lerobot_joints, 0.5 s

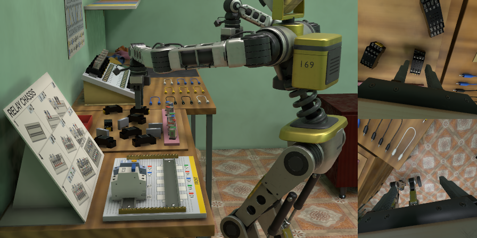R joints 82 55 -60 114 -84 114 -121, 385 -242 204, 0 0 -100, 0 -100 0, 110. L joints 81 18 -83 55 -99 89 65, 580 142 48, 0 0 -100, 49 -87 0, 42. Torso joints 355. Base. Camera -592 1539 515, 55 -79 -28, -82 -57 -1
{"right_j1.pos": 82.5, "right_j2.pos": 55.5, "right_j3.pos": -59.6, "right_j4.pos": 114.4, "right_j5.pos": -83.6, "right_j6.pos": 113.7, "right_j7.pos": -120.8, "right_grip.pos": 100, "left_j1.pos": 81.3, "left_j2.pos": 18.1, "left_j3.pos": -83.3, "left_j4.pos": 54.7, "left_j5.pos": -99.1, "left_j6.pos": 88.6, "left_j7.pos": 65.3, "left_grip.pos": 38, "t1.pos": 354.9, "forward.pos": 0.0, "left.pos": 0.0, "turn_left.pos": 0.0}

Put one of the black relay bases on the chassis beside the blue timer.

{"right_j1.pos": 82.5, "right_j2.pos": 55.5, "right_j3.pos": -59.6, "right_j4.pos": 114.4, "right_j5.pos": -83.7, "right_j6.pos": 113.7, "right_j7.pos": -120.8, "right_grip.pos": 100, "left_j1.pos": 80.0, "left_j2.pos": 18.3, "left_j3.pos": -83.7, "left_j4.pos": 54.9, "left_j5.pos": -99.6, "left_j6.pos": 87.2, "left_j7.pos": 65.4, "left_grip.pos": 38, "t1.pos": 354.9, "forward.pos": -0.1, "left.pos": 0.0, "turn_left.pos": 0.0}
